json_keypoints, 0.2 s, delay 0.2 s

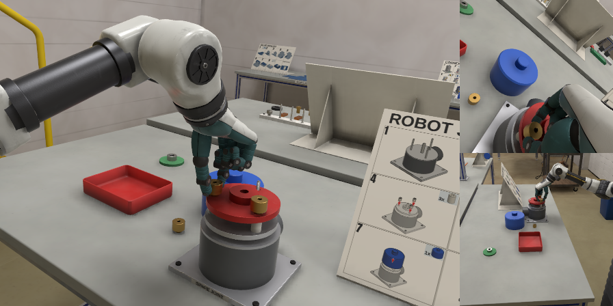R 493 -584 152, 0 0 -100, 100 6 0, 9, tips 16 30 124, 16 65 125, 7 44 66, -10 40 59, -21 40 53. Base. Camera 79 -900 387, 77 54 -33, 60 -80 8
{"arm": {"points": [493.7, -583.7, 271.6, 479.1, -584.4, 151.6, 507.8, -582.6, 151.5], "thumb": [16.3, 30.4, 123.8], "index": [15.5, 64.5, 124.9], "middle": [6.9, 43.8, 66.1], "ring": [-9.8, 40.4, 58.7], "little": [-21.3, 40.3, 53.5]}, "base": [0.0, 0.0, 0.000]}

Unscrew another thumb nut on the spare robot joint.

{"arm": {"points": [494.5, -583.8, 271.6, 486.7, -589.7, 151.5, 502.9, -577.9, 151.6], "thumb": [15.8, 42.9, 120.9], "index": [17.5, 52.6, 121.9], "middle": [6.9, 44.8, 63.2], "ring": [-9.8, 41.4, 56.7], "little": [-21.2, 40.7, 52.2]}, "base": [-0.1, 0.1, 0.000]}
